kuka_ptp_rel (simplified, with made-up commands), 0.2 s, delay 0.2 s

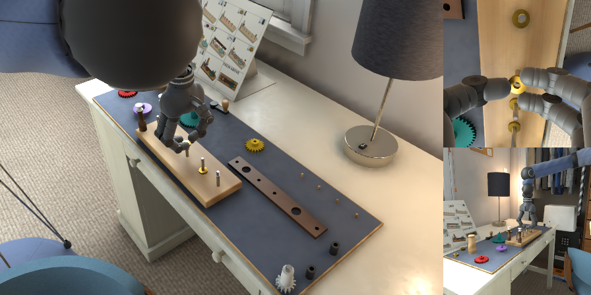R joints 98 48 -113 118 -73 -4 -31, 642 -263 83, 0 0 -100, -98 -18 0, 8, tips 0 -18 160, 15 12 161, -15 12 161. Torso joints 704. Base. Camera 402 -949 701, 33 67 -66, 89 -45 -1

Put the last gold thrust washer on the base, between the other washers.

PTP_REL {A1 -0.40, A2 -0.04, A3 -0.08, A4 -0.24, A5 0.24, A6 -0.33, A7 -0.21}
GRIP(0.0)
